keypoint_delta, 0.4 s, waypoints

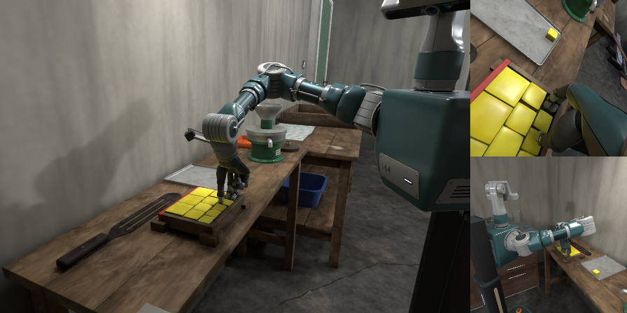R -24 359 748, -10 97 -22, 43 24 87, 44, tips 15 17 125, 23 77 126, 6 77 125, -9 40 66, -21 39 60. Base. Camera 418, 0 30 95, 100 0 0

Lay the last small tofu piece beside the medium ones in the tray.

R500474517503500495502502505t500499500i500501500m500501500l500500500 B500500500
